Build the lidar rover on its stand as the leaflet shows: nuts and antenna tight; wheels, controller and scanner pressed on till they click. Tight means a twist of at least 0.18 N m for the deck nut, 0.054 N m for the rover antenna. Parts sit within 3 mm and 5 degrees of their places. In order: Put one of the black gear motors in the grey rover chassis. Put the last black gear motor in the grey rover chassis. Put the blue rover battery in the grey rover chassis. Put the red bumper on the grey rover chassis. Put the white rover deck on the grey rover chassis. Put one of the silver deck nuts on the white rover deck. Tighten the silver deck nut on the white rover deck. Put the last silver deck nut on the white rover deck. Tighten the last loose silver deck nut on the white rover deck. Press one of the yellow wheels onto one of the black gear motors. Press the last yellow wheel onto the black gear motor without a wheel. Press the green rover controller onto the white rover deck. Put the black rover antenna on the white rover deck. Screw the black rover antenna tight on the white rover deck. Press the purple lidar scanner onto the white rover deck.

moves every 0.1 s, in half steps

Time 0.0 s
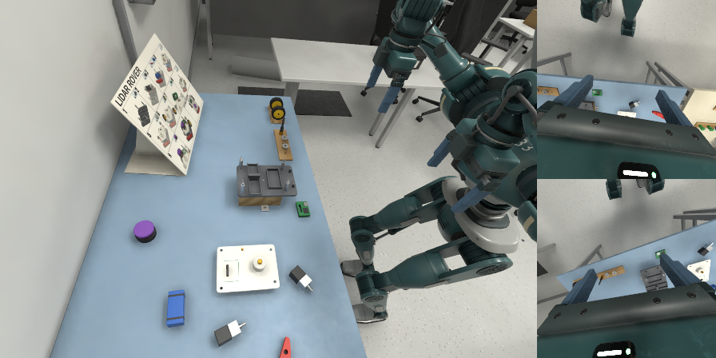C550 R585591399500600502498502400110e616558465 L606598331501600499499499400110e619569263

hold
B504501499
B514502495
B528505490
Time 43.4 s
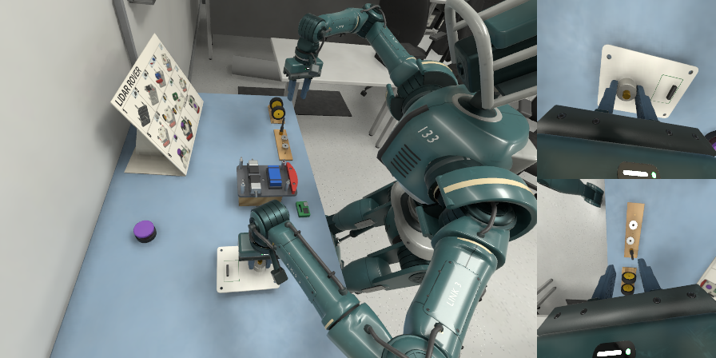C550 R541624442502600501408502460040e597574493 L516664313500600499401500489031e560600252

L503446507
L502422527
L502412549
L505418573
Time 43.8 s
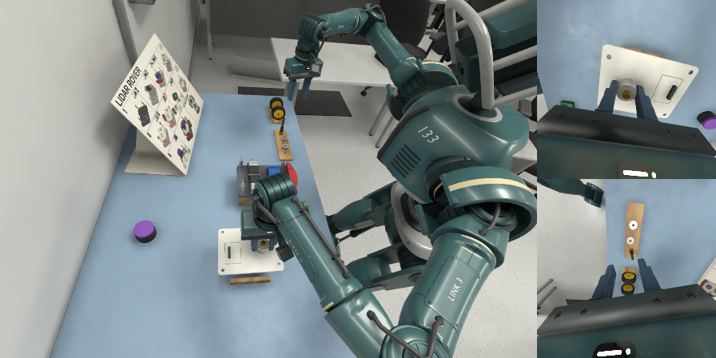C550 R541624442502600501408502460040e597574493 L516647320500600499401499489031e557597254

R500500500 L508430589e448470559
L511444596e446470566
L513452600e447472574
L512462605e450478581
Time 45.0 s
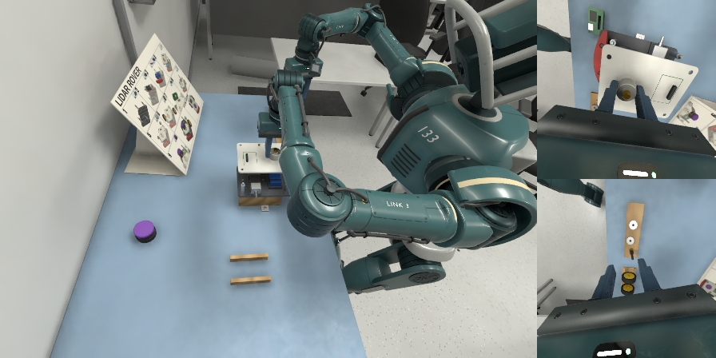C550 R541624442502600501408502460040e597574493 L522634382500600499401500489031e533586306

L502518516
L500510504
hold
L500500500
hold
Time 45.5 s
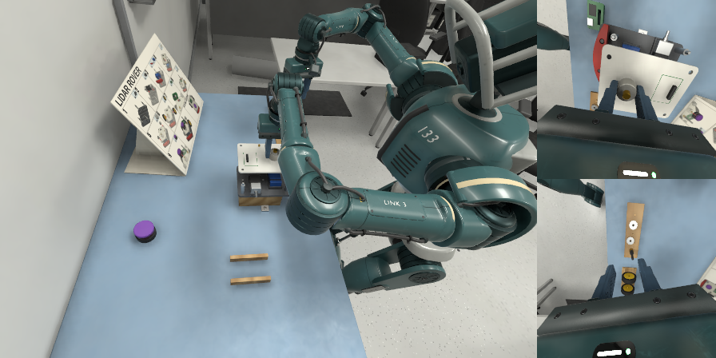C550 R541624442502600501408502460040e597574493 L523636383500600499401500489031e533588308

hold
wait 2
L502504484
L505510468
L505516468
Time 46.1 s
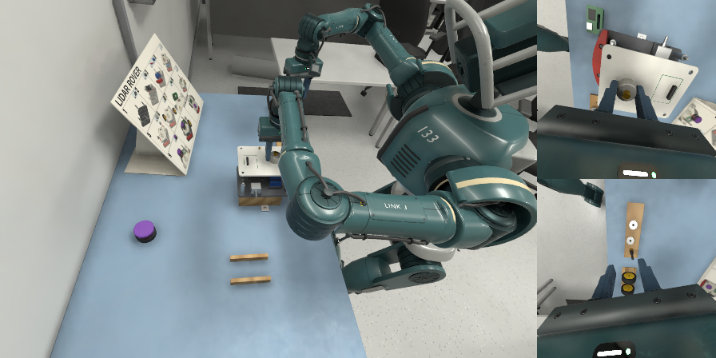C550 R541624442502600500408502460040e597574493 L523637380500600499401500489031e533589305

L502520478
L502522489
L500522496
L500520500
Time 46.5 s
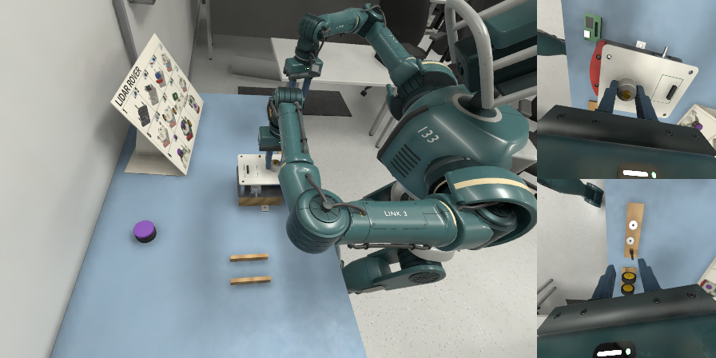C550 R541624442502600501408502460040e597574493 L523641377500600499401500489031e533591302

L499516503
L499510503
hold
hold
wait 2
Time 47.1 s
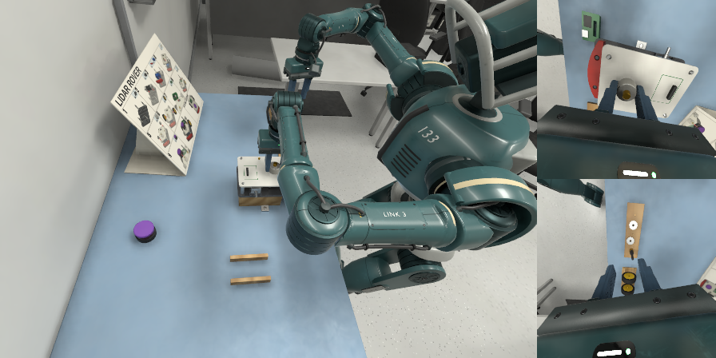C550 R541624442502600501408502460040e597574493 L523643377500600499401500489031e533592302

L500504500500500500515
L500504500500500500511
hold
hold
hold
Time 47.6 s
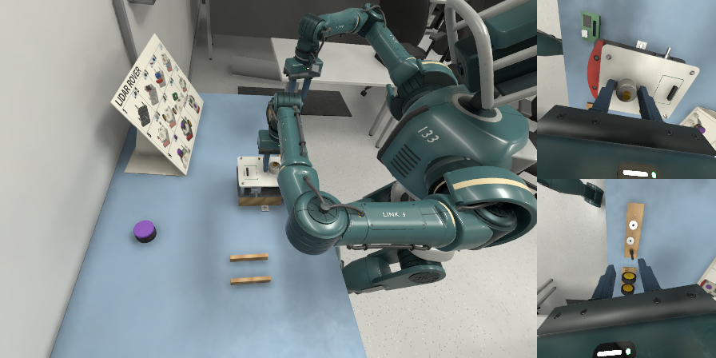C550 R541624442502600501408502460040e597574493 L523644377500600499401500489042e533592302

hold
R498520501500502500500 L500478500
R496542500500504500500 L501458497
R493556498500508500500 L509446495500498500500
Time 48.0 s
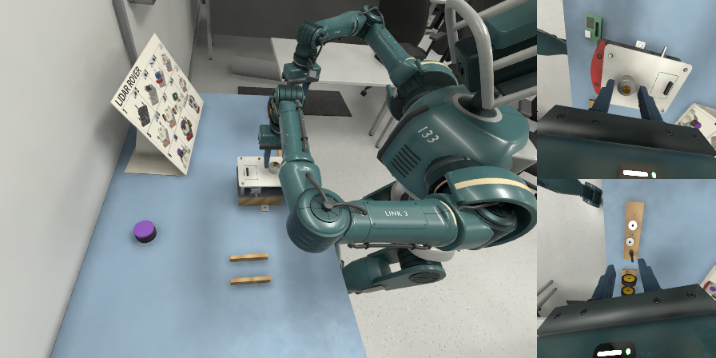C550 R541628442502600501408502462040e596576493 L523639377500600499401500489042e533590302

R492558497500508500500 L521450492500496500512e503468492
R494558496500506500500 L542462486500494500500
R497558497501506502500 L564480477500492500500
R494556496501508502500 L583502470500488500500
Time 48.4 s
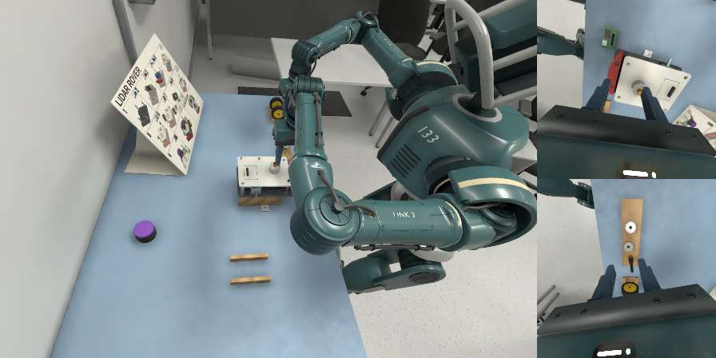C550 R540642441501600501405502467040e594580493 L534631373499600499401499484054e534586299

R494556496500508500500 L590518466500486500500
R494556496500508500500e485512495 L591534465499486498500
R494556496500506500500 L588544466499488498500
R494552496500506500500 L572544475499490498500
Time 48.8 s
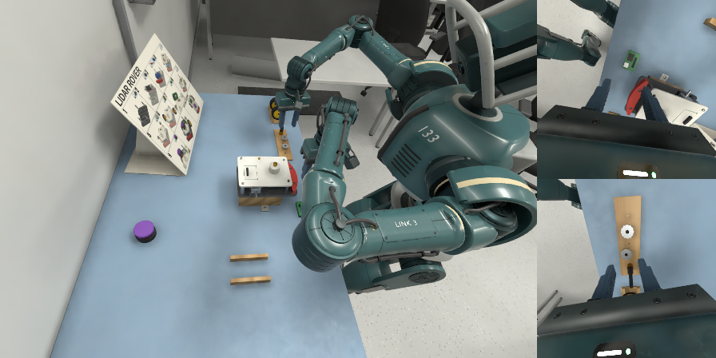C550 R538654440502600501404502472040e591583492 L553639366499600499403499474054e535588293

R495550498500506500500 L555538481499492498500
R496540500 L534528489
R498526501500502500500 L518520495
R500512500 L507510497500500500500e501498502
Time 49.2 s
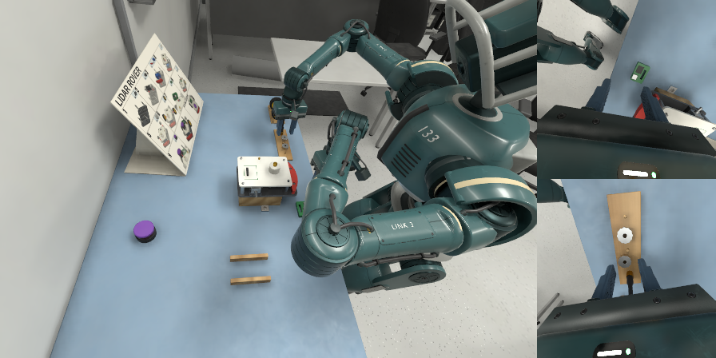C550 R538661440502600501403502475040e589586491 L559644364500600499404499471054e535591293

L504504499
hold
hold
hold
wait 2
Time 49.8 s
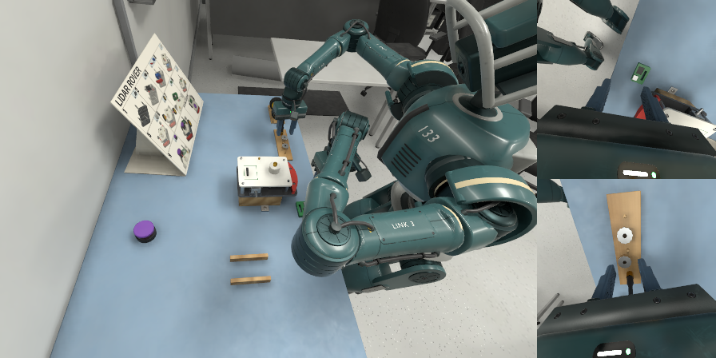C550 R538661440502600501403502475040e589586491 L559644363500600499404499471054e535591293

R503518501
R504536500
R504536500
R500524500
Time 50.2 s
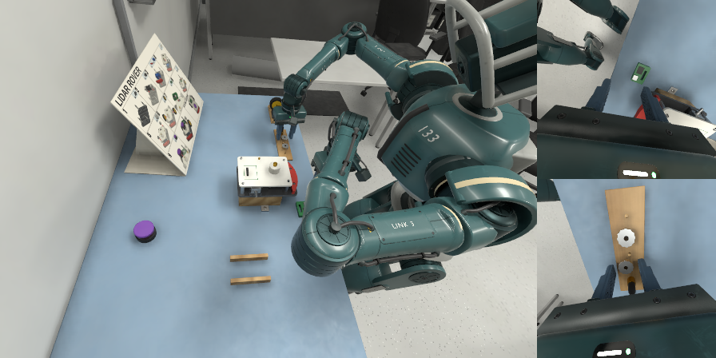C550 R538667440502600501403502475040e589589491 L559644364500600499404499471054e535591293

R500512500
hold
hold
R500500500501500502460
hold
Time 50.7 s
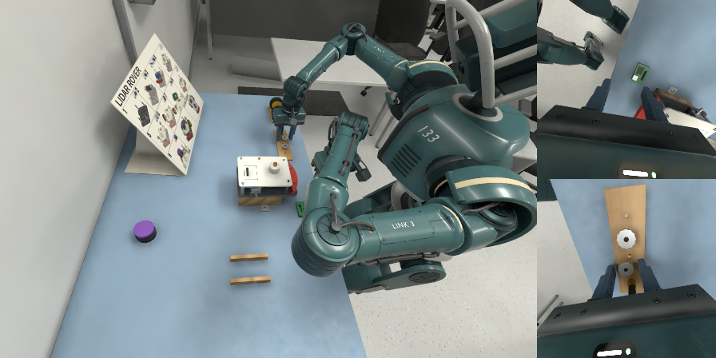C550 R538668440502600501403502475040e588589491 L559644363500600499404499471054e535591293

hold
hold
hold
hold
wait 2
